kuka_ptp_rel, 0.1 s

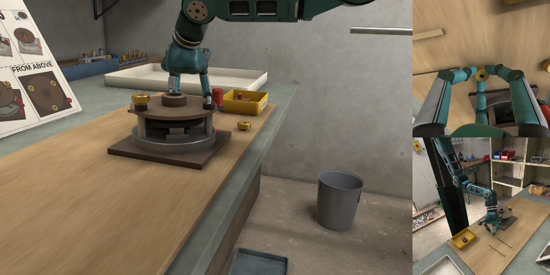R joints -23 18 71 -31 -62 -128, 512 129 30, 0 0 -100, -93 36 0, 23, tips 0 -19 153, 17 10 153, -17 10 152. Torso joints 842. Base. Camera 21 681 237, 58 -74 -34, -78 -62 2

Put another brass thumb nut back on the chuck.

PTP_REL {A1 -0.05, A2 -0.18, A3 1.29, A4 0.26, A5 -0.99, A6 -0.58}
GRIP(8.0)
